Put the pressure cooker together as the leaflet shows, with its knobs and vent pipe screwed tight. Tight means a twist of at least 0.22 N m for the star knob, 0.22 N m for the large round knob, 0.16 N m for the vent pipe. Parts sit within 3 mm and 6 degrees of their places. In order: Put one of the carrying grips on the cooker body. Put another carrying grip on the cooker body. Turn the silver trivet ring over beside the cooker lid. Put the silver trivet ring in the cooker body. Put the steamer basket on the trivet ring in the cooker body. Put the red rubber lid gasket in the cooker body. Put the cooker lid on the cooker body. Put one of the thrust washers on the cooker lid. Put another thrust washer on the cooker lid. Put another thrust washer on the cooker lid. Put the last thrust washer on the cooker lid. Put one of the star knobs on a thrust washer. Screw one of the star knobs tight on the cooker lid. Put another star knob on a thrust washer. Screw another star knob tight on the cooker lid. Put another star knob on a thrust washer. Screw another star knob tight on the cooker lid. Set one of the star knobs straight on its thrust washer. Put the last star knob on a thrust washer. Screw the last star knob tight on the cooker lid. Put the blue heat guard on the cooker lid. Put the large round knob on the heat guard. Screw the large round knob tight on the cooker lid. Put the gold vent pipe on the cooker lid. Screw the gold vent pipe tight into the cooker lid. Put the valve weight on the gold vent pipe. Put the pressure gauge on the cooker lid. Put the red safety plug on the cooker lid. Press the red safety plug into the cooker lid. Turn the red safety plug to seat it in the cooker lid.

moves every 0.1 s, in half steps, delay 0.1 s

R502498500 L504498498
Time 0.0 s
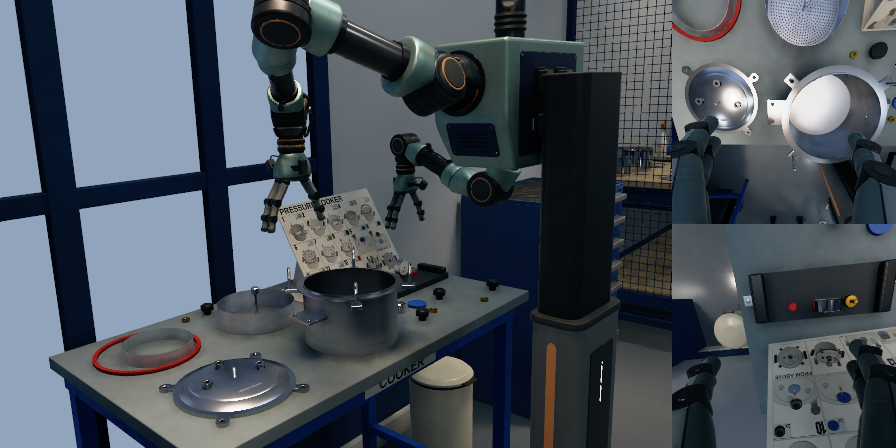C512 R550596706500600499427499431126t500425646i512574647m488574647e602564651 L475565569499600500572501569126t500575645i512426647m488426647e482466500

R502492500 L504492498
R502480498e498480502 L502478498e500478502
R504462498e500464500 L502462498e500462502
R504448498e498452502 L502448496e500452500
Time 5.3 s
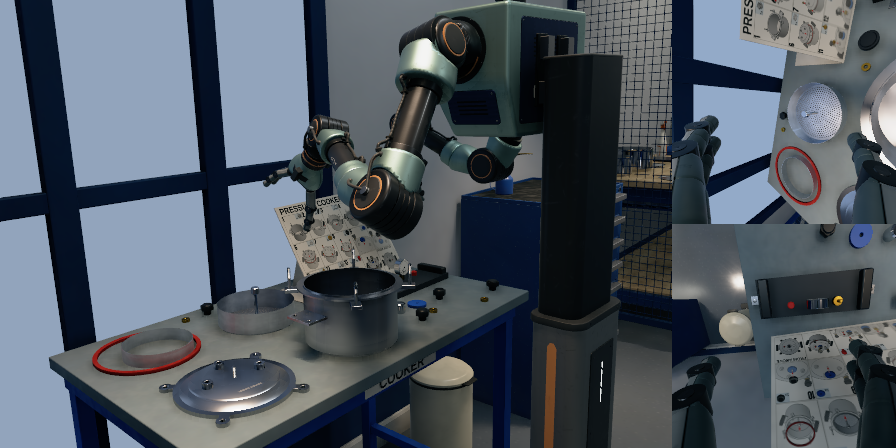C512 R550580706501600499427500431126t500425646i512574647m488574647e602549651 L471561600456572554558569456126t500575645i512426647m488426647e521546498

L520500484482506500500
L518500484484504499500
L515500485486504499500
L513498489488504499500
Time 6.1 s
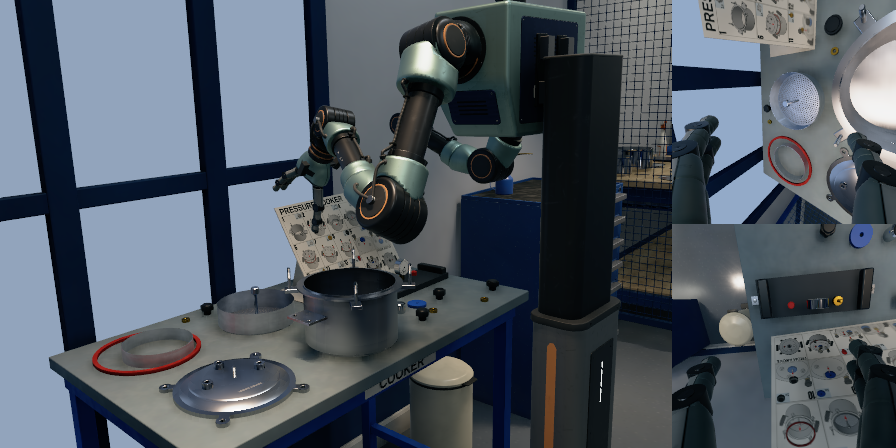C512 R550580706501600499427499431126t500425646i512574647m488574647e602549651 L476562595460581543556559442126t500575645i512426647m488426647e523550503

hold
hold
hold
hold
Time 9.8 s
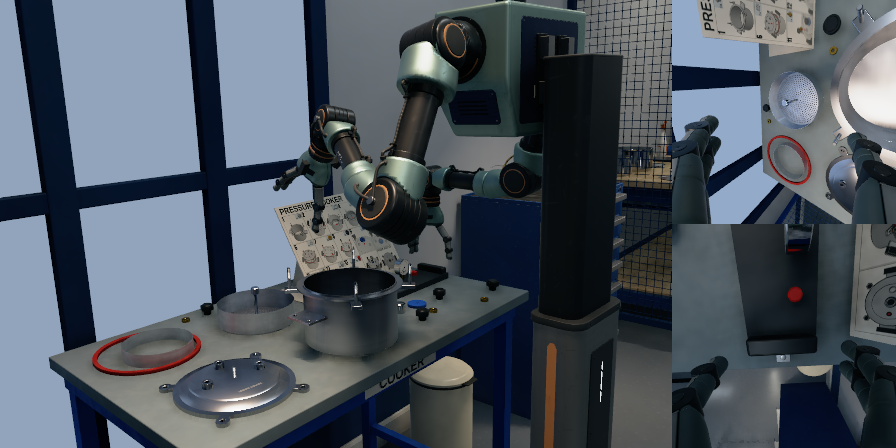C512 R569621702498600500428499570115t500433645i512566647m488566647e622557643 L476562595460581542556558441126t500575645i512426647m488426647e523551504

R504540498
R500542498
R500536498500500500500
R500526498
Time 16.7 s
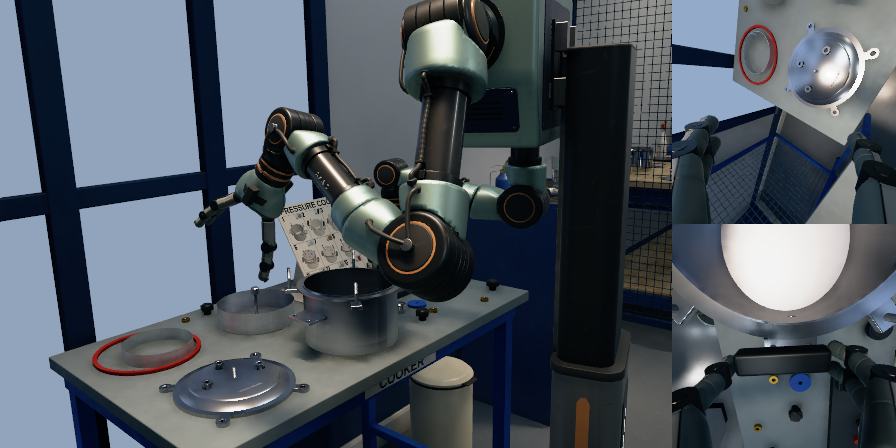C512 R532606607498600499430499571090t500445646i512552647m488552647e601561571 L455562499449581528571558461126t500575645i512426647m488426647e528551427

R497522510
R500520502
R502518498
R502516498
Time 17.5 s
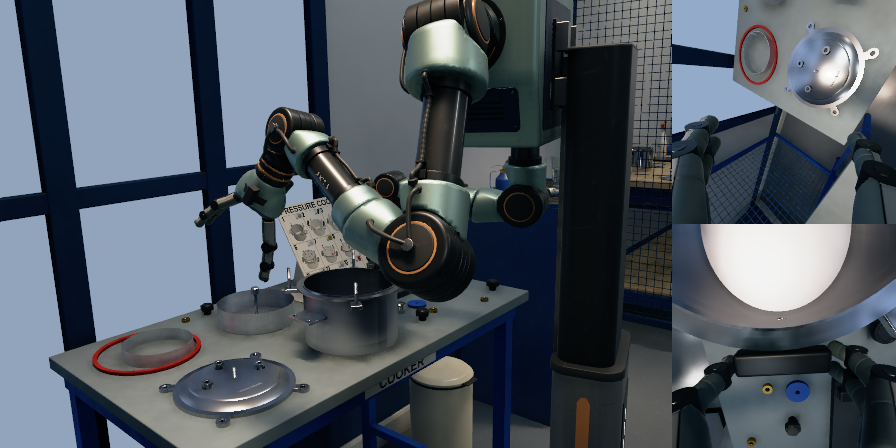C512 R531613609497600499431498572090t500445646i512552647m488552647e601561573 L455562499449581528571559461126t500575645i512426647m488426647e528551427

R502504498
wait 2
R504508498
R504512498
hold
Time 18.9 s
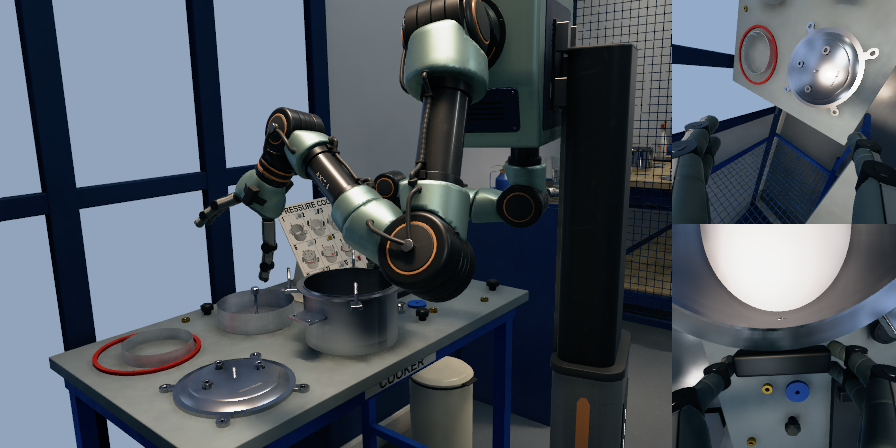C512 R531613609497600499431499572090t500444646i512552647m488552647e601561573 L455562499449581528571559461126t500575645i512426647m488426647e528551427

R504506498t500498500i500502500m500502500
Rt500497500i500503500m500503500
Rt500496500i500504500m500504500
Rt500493500i500509500m500509500
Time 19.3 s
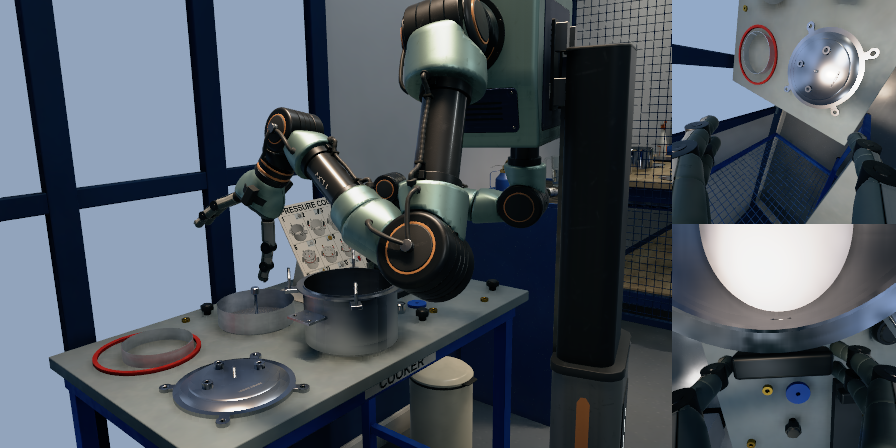C512 R531614609497600499431499572096t500441645i512555647m488555647e601561572 L455562499449581528571558461126t500575645i512426647m488426647e528551427

Rt500495500i500507500m500507500 L504498498
Ri500505500
hold
Rm500501500
hold
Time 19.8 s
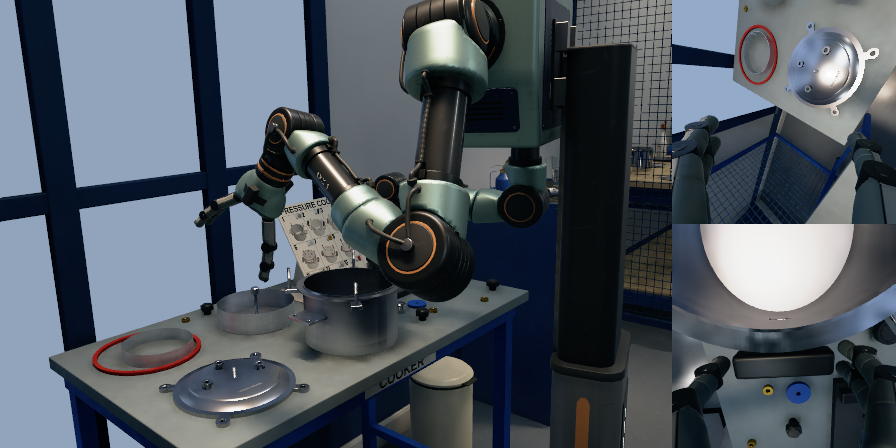C512 R531614609497600499431499572110t500435645i512563647m488562647e601561572 L455562499449581528571558461126t500575645i512426647m488426647e528551426

R502496500
R502488500
R502474500t500501500
R504460502
R503450510
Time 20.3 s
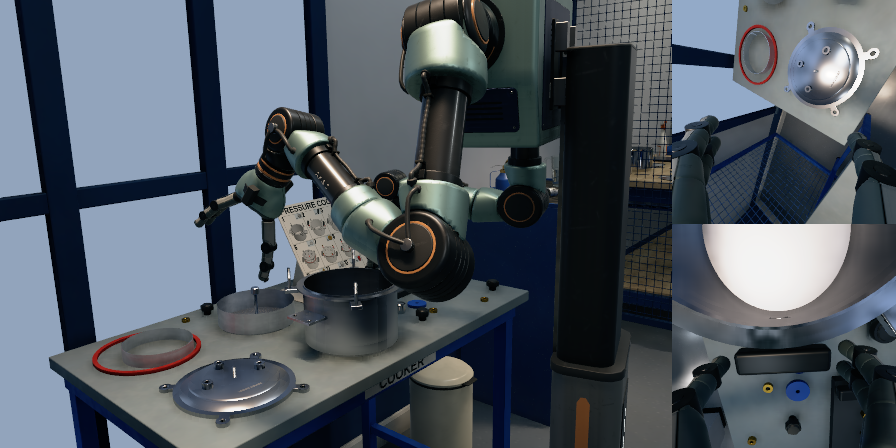C512 R531612609497600499431499572110t500435645i512563647m488563647e601561573 L455562499449581528571558461126t500575645i512426647m488426647e528551426

R498454540
R494466572500498500500
R492496592
R491522596500498500500
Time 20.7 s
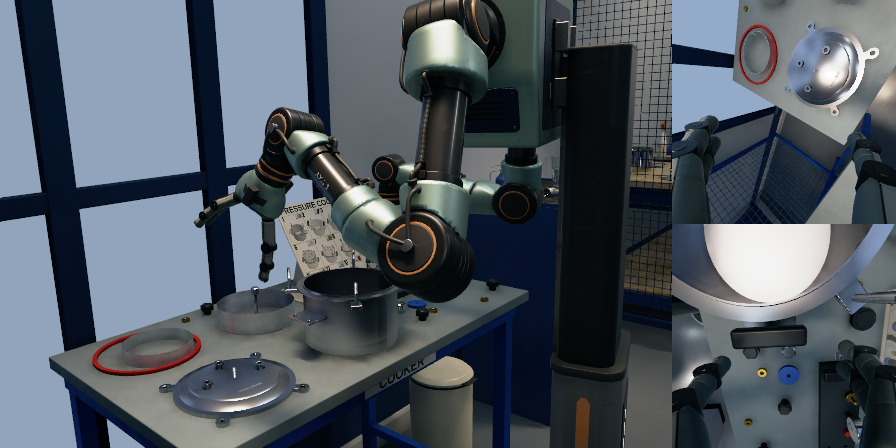C512 R531603617497600500430498572109t500436645i512563647m488563647e600560583 L455562499449581528571559461126t500575645i512426647m488426647e528551426

R494536594500498498500
R492542592502496500500
R490542587502496500500
R490542585
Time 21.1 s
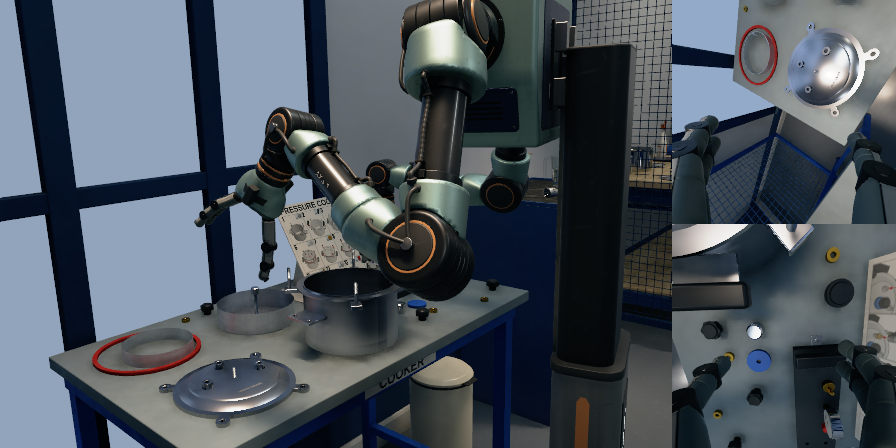C512 R528610637498600499429499570109t500436645i512563647m488563647e597556599 L455562499449581528571558461126t500575645i512426647m488426647e528550426

R491538576
R492534566
R496528542
R500522520
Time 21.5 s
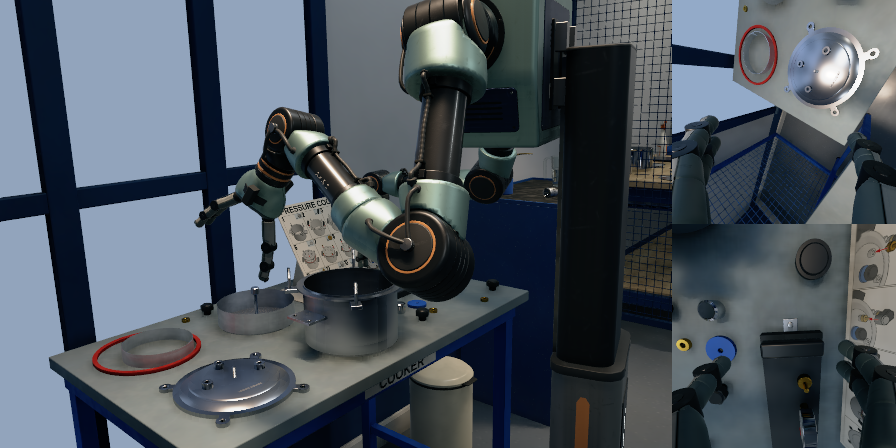C512 R526618654499600499428500570109t500436645i512563647m488563647e589552607 L455562499449581528571558461126t500575645i512426647m488426647e528550426

R502512504
hold
R502498498
hold
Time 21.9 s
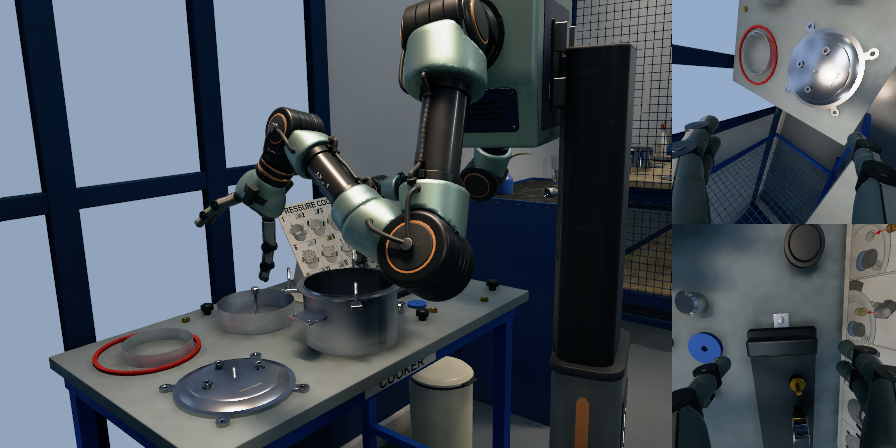C512 R526621656498600500428499570109t500436645i512563647m488563647e587551608 L455562499449581528571558461126t500575645i512426647m488426647e528550426

R502502500
R504514498
R506526499
R506538497
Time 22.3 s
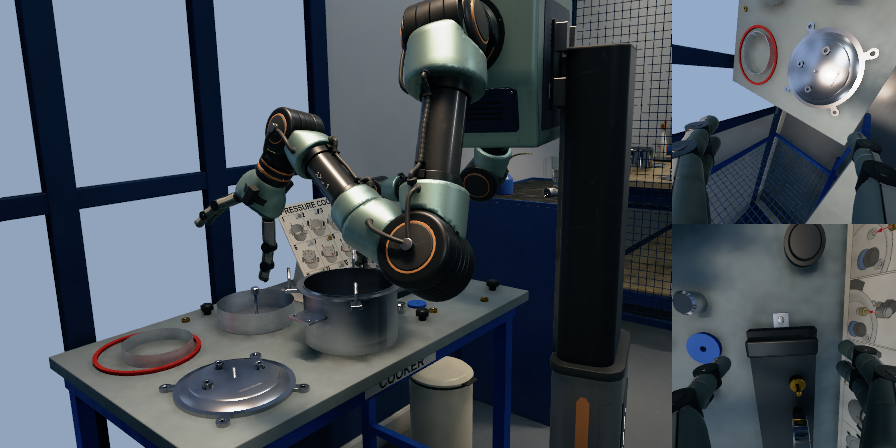C512 R526623657498600500428499570109t500436645i512563647m488563647e587551608 L455562499449581528571558461126t500575645i512426647m488426647e528550426

R504540496
R502534496
R502522498
hold
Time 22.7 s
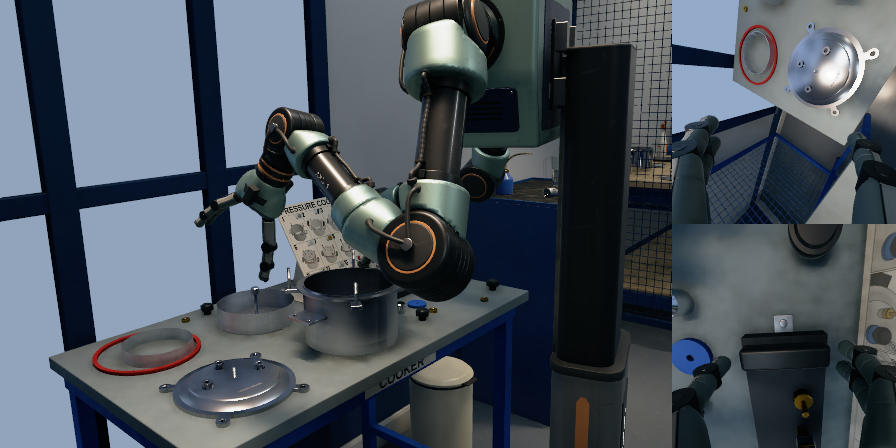C512 R527631656498600500428499570109t500436645i512563647m488563647e585551607 L455562499449581528571558461126t500575645i512426647m488426647e528550426

R502502498
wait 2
Rt500504500i500497500m500497500
Rt500512500i500489500m500489500
Rm500489500
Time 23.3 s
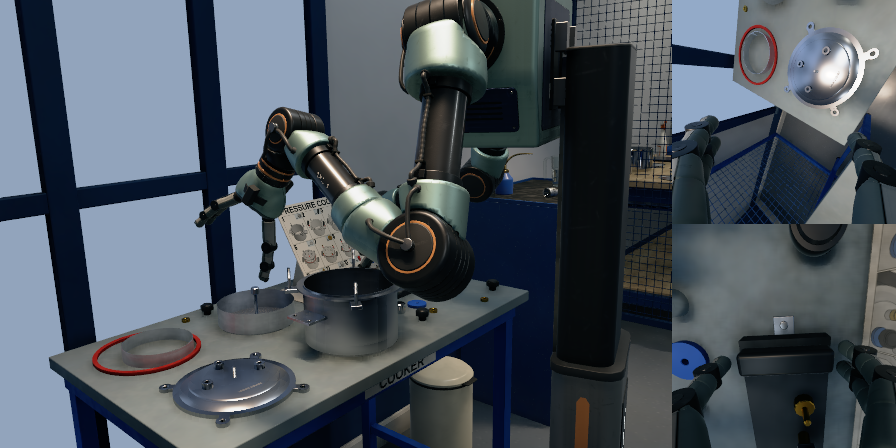C512 R527632656498600500428499570108t500437645i512562647m488562647e585551607 L455562499449581528571558461126t500575645i512426647m488426647e528550426

Rt500508500i500489500m500489500
Rt500498501i500501500m500501500
Rt500504502i500494501m500494501
Rt500516502i500487501m500486501
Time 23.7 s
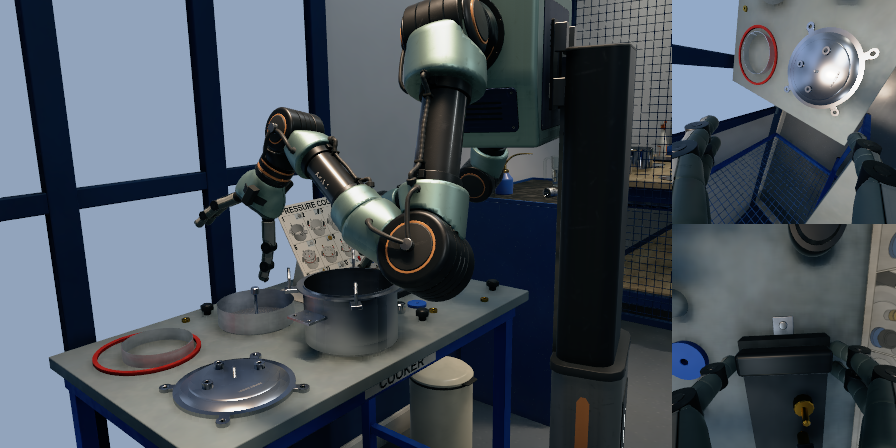C512 R527632656498600500428499570093t500444645i512555647m488555647e584551607 L455562499449581528571558461126t500575645i512426647m488426647e528550426

Rt500523500i500480500m500480500
R502496498
R502486498t500525498i500478499m500478499
R502474498
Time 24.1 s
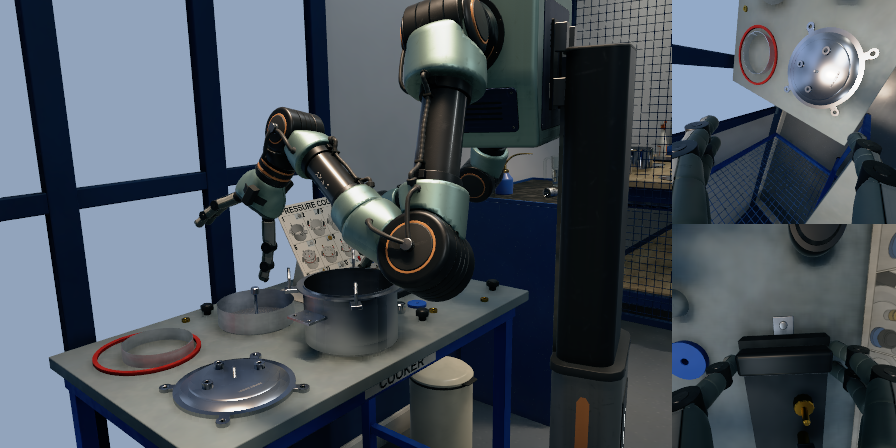C512 R527632656498600500428499570090t500446647i512554647m488553647e584551607 L455562499449581528571558461126t500575645i512426647m488426647e528550426

R501458492
R500444482
R497426466500504502500
R499416448497510506500
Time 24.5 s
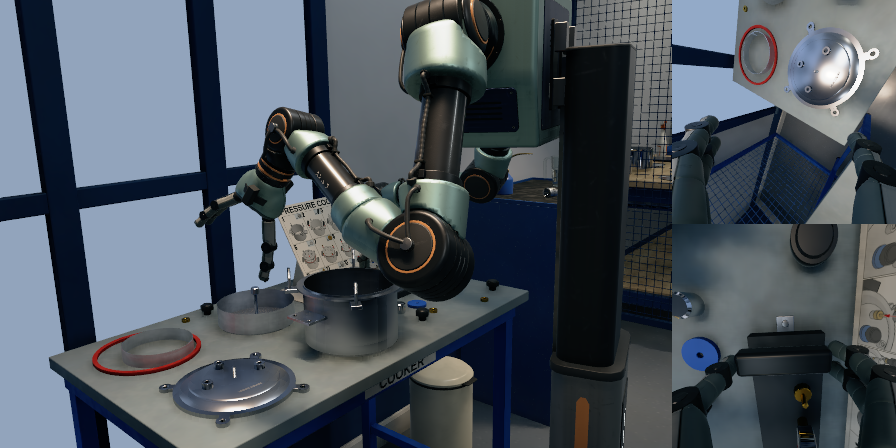C512 R526625655498600500428499570090t500446646i512553647m488553647e588552606 L455562499449581528571558461126t500575645i512426647m488426647e528550426

R498414436493516509500
R496416429491520511500
R497416425491520511500
R499416424489522511500
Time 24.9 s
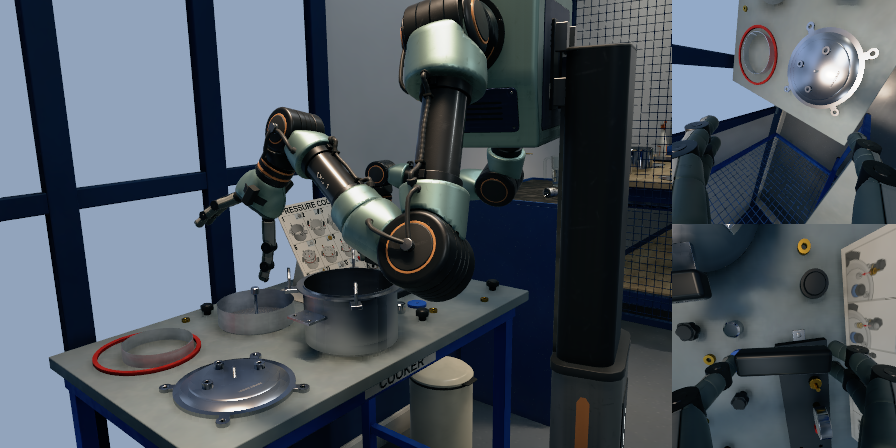C512 R526608642492600497436497577090t500445646i512553647m488552647e597554604 L455562499449581528571558461126t500575645i512426647m488426647e528550426

R501420426489520511500
R500424428491518509500
R500434436491514507500
R499442446494510503500
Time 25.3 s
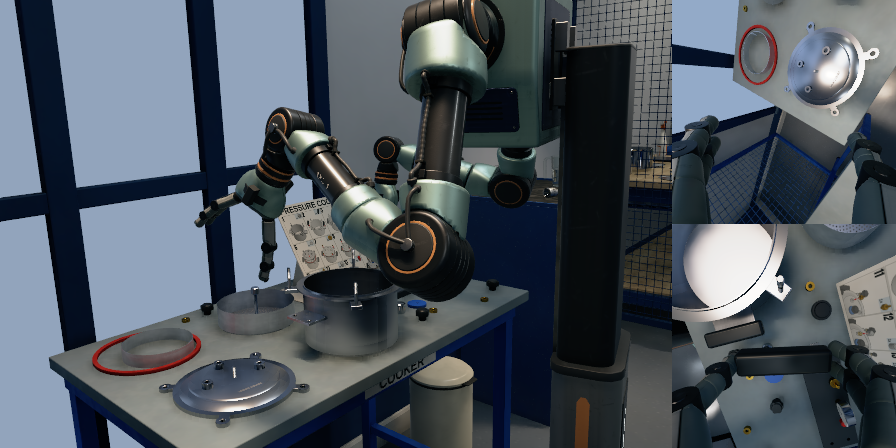C512 R525591626484598493447497585090t500445646i512553647m488552647e604554601 L455562499449581528571558461126t500575645i512426647m488426647e528551426

R499456462496506502500
R500470474
R503484488
R502494496
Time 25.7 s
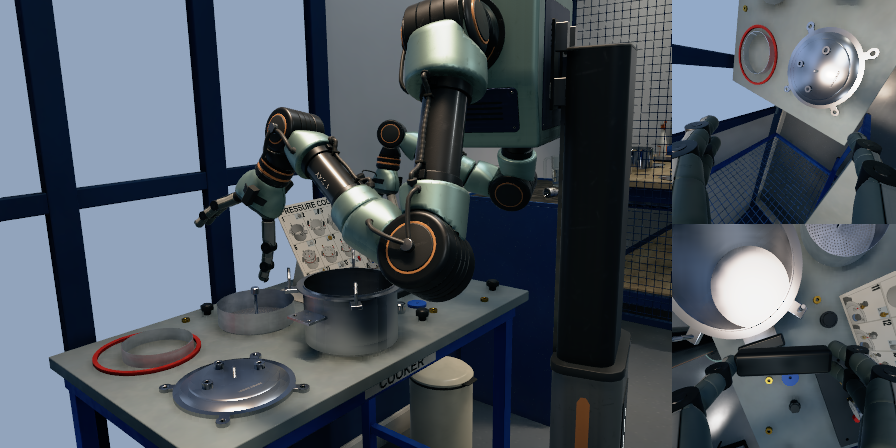C512 R525582618481598491452499588090t500445646i512553647m488552647e603556599 L455562499449581528571558461126t500575645i512426647m488426647e528551426

hold
hold
hold
hold
B500504503
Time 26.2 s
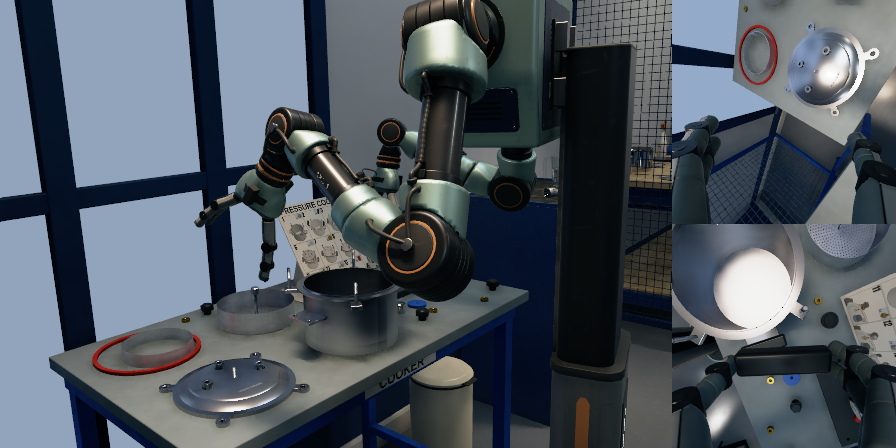C512 R525581617481598491452499588090t500445646i512553647m488552647e602556598 L455562499449581528571558461126t500575645i512426647m488426647e528551426

B501514512
B501529525
B501543536
B500553544
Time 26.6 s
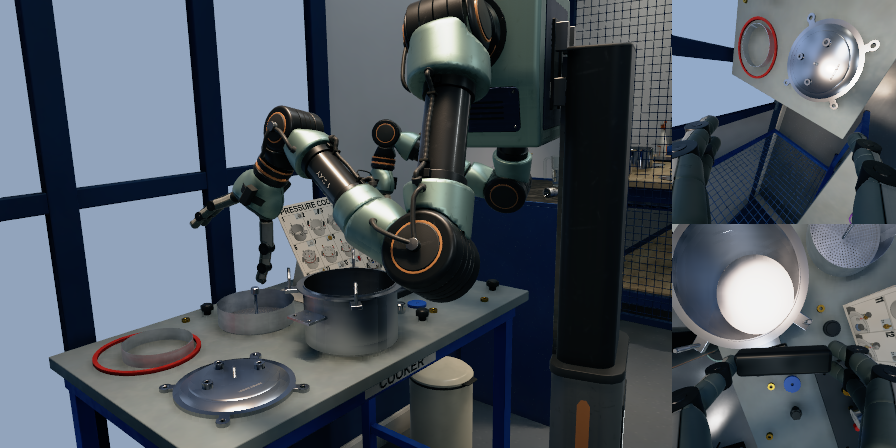C512 R519582612481598490449499586090t500445646i512553647m488552647e596556594 L454561492447581526572559463126t500575645i512426647m488426647e528551420

B500560551
B500561552
B501558549
B501549542
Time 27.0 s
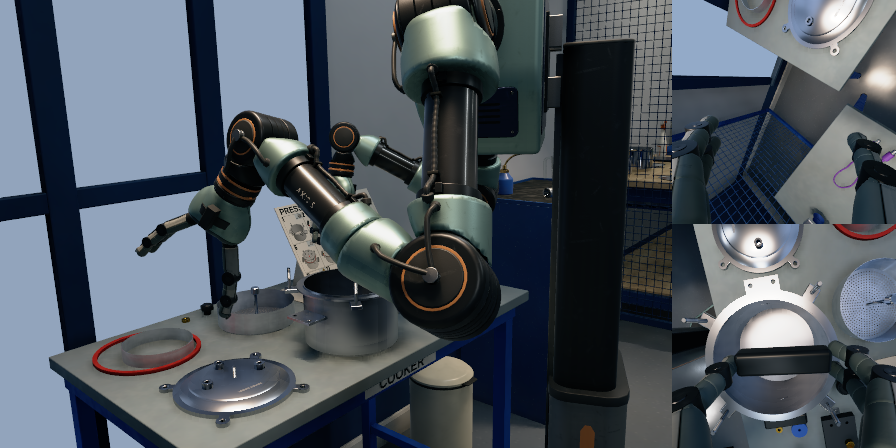C512 R493581578483598488437499578090t500445646i512553647m488552647e573556574 L445562450445581519577558474126t500575645i512426647m488426647e530550391

B500536532
R505500510 B500521519
hold
hold
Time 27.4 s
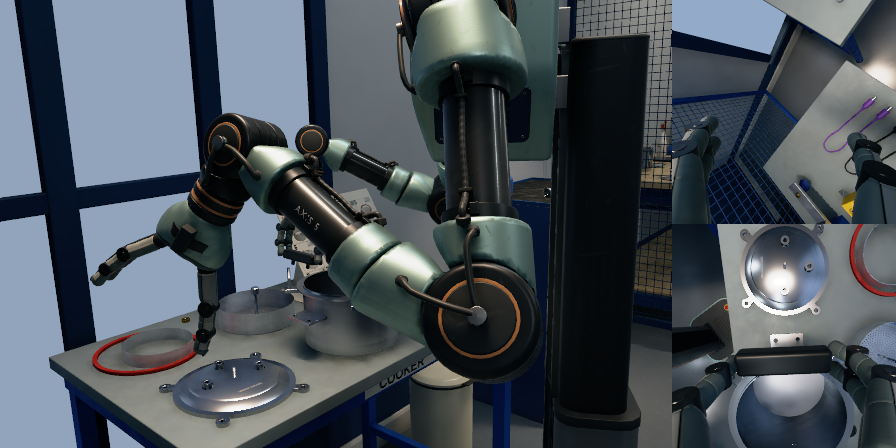C512 R479581554485598487430499572090t500445646i512553647m488552647e560556559 L444562422443581514579558481126t500575645i512426647m488426647e534551373

hold
hold
hold
hold
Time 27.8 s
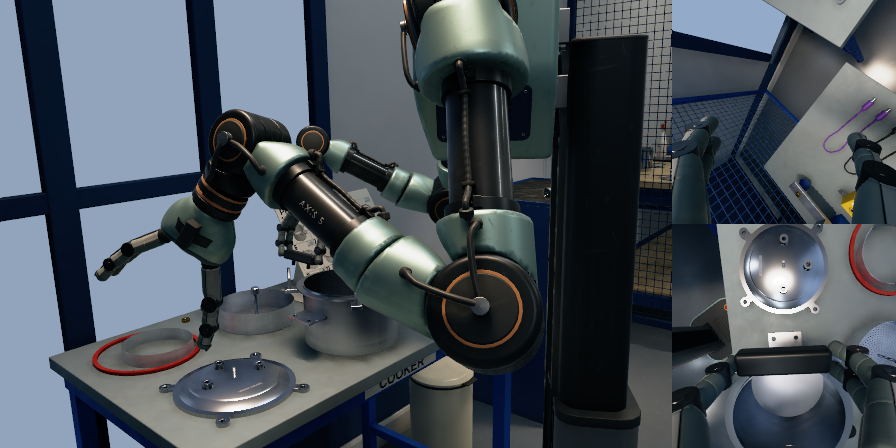C512 R480582557484598486430499572090t500445646i512553647m488552647e559556559 L444562425443581513579559481126t500575645i512426647m488426647e533551373

hold
hold
hold
R502516502502500498500
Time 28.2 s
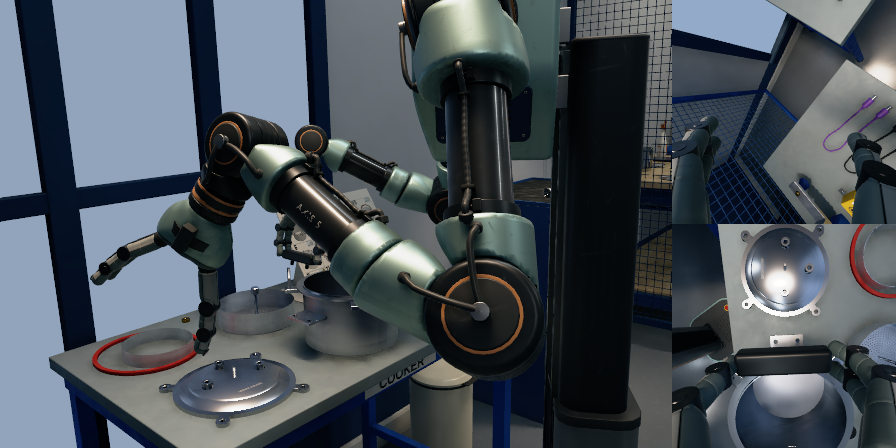C512 R479581555484598486430499572090t500445646i512553647m488552647e559556558 L444562423443581514579558481126t500575645i512426647m488426647e533550373

R498536498505500494500
R495560493511500489500
R491576493518498484500
R493578493518498484500
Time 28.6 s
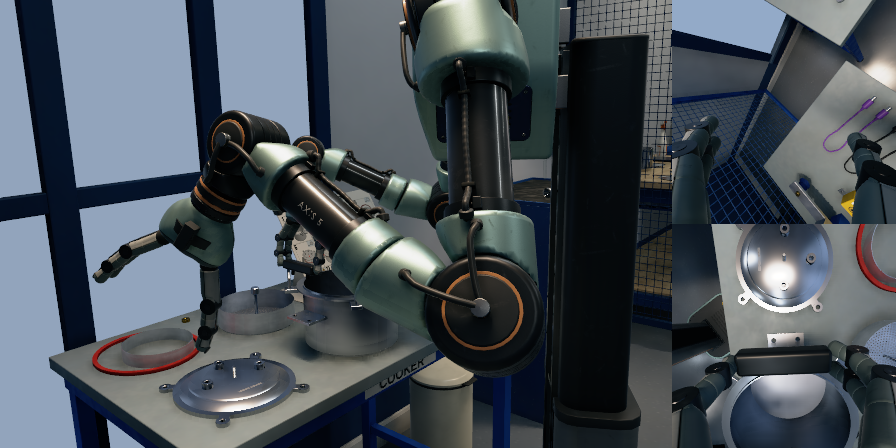C512 R479589556489599490430499572090t500445646i512553647m488552647e557558551 L444562424443581513579558481126t500575645i512426647m488426647e533551373

R496570496513498487500
R500550500509498493500
R504532500
R504514500
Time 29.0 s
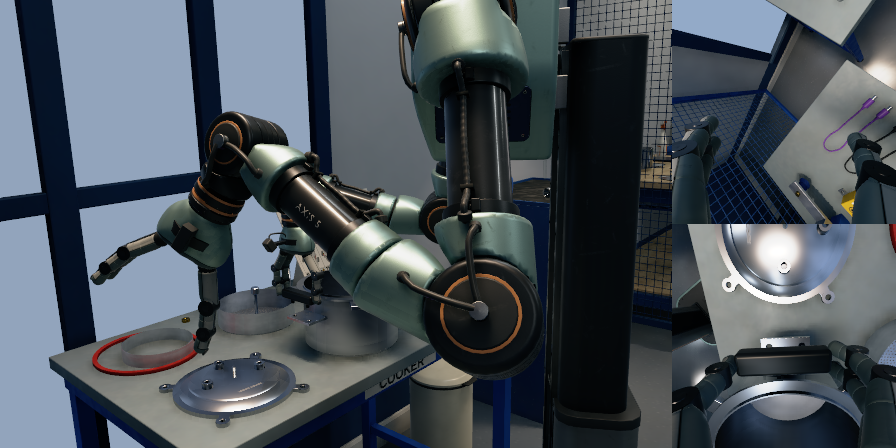C512 R478603555499600499429500570090t500445646i512553647m488552647e553560539 L444562423443581514579558481126t500575645i512426647m488426647e533551373

R504504500
hold
hold
R500510504500502502500
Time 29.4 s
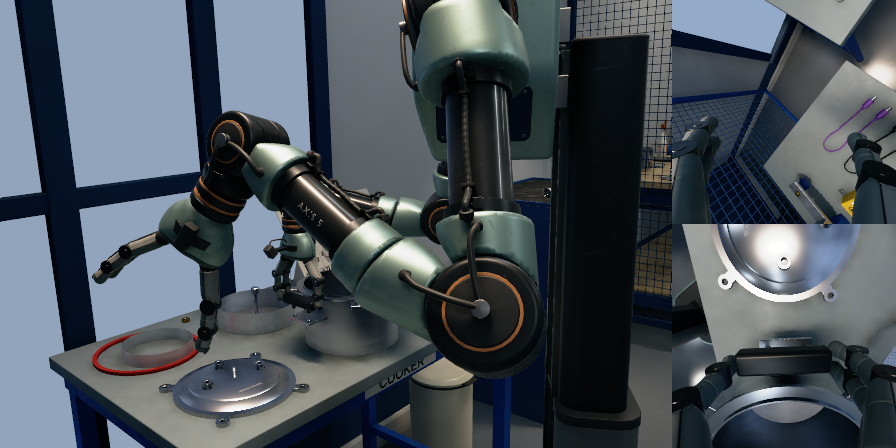C512 R478605555499600500429499570090t500445646i512553647m488552647e553560538 L444562423443581514579558481126t500575645i512426647m488426647e533551373

R497522508
R497526506
R500520502
R502516500
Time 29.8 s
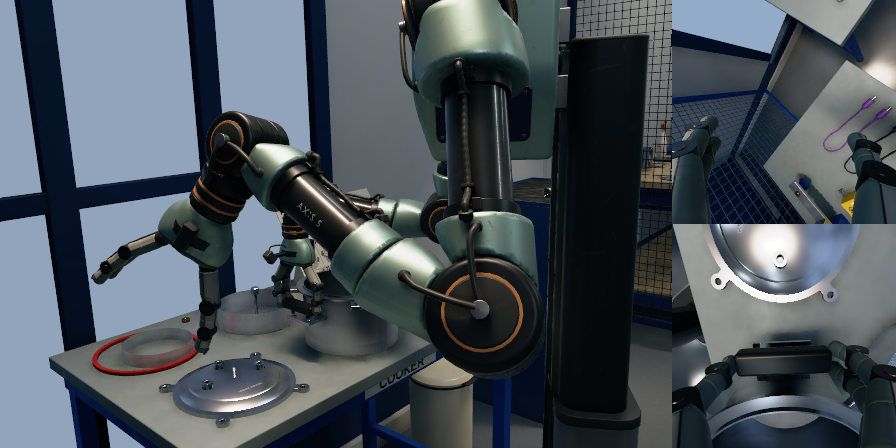C512 R477609556498600500429499571090t500445646i512553647m488552647e554560539 L444562423443581514579558481126t500575645i512426647m488426647e533551373

R502518498
R502524498
R502530498
R504528500
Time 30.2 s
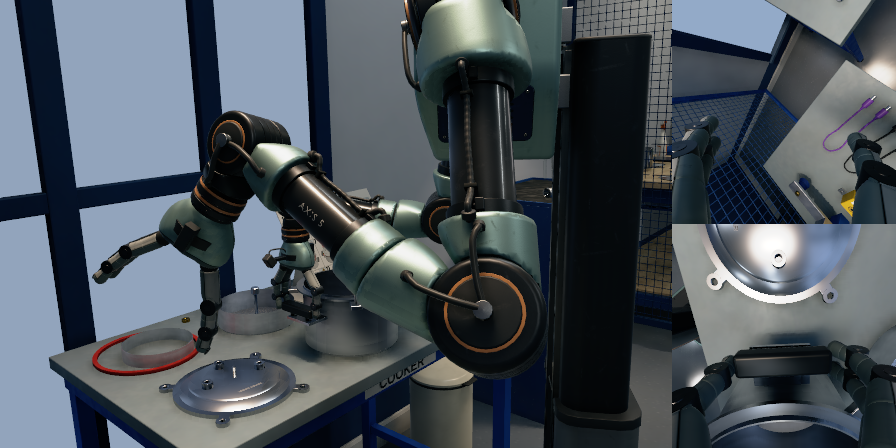C512 R477611556497600500429498571089t500445646i512552647m488552647e553560539 L445562423443581514579559481126t500575645i512426647m488426647e534550373

hold
R504504500t500525498i500478498m500477498
R504492498t500522497i500480498m500480498
R506490499t500519498i500484499m500484499
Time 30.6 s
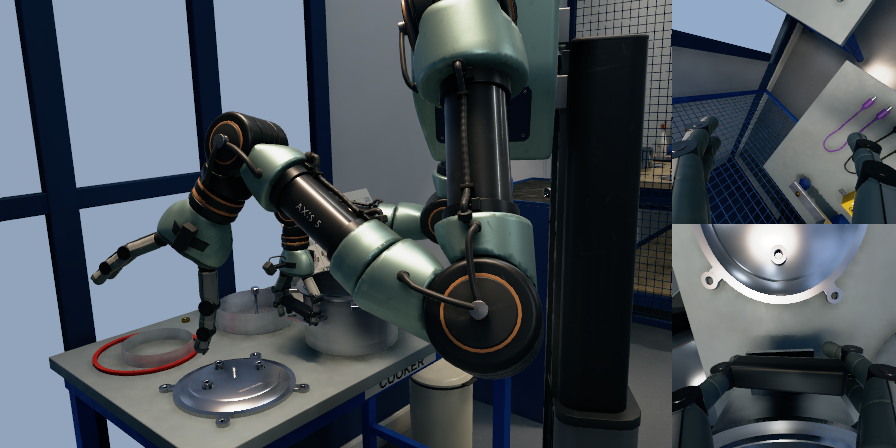C512 R477615556498600500429499571076t500452646i512545646m488545646e554561538 L444562423443581514579558481126t500575645i512426647m488426647e533551373

Rt500516499i500488500m500488500
Rt500512500i500492501m500491501
Rt500509500i500495501m500494501
R500500500t500506500i500496500m500496500
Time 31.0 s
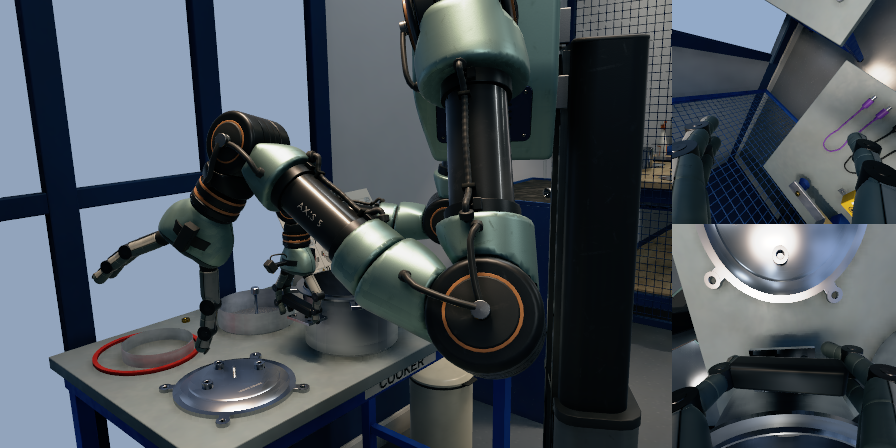C512 R477614556498600500429499571078t500450645i512545646m488545646e554561538 L444562423443581514579559481126t500575645i512426647m488426647e533551373

Rt500503500i500497500m500497500
R502498500t500501500i500499500m500499500
Rt500499500i500499500m500499500
Rt500499500i500501500m500501500
Rt500498501i500502500m500502500
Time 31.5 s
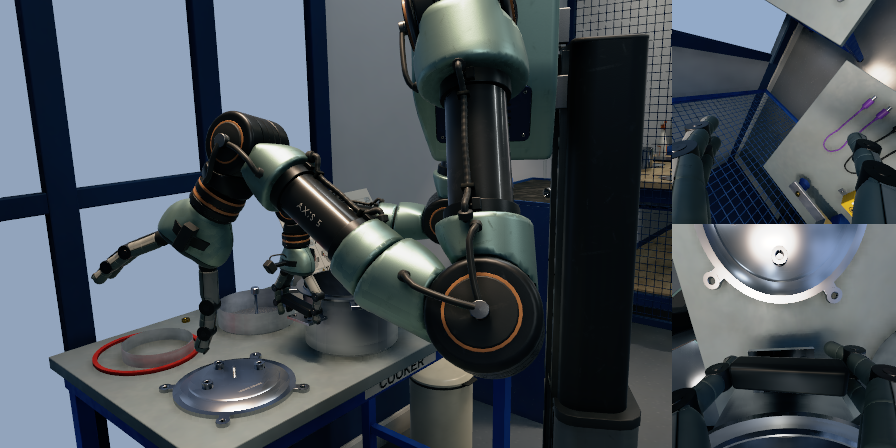C512 R477614556498600500429499571085t500446645i512548646m488548646e554561538 L444562423443581514579558481126t500575645i512426647m488426647e533551373

Rt500490501i500513500m500513500
Rt500487500i500517500m500517500
Ri500513500m500513500
Rt500498500i500504500m500504500
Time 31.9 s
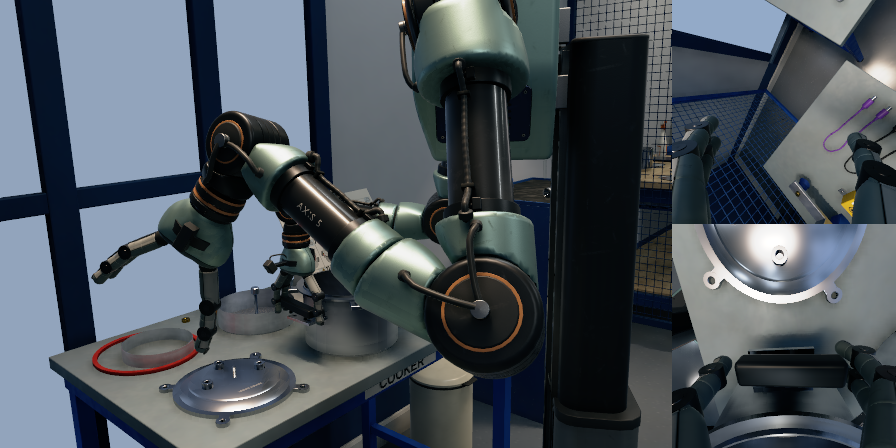C512 R477614556498600500429499571110t500435645i512562646m488562646e554561538 L444562423443581514579558481126t500575645i512426647m488426647e533551373

Rt500502500
hold
Ri500499500m500499500
R502498500
R502496500
R502492500
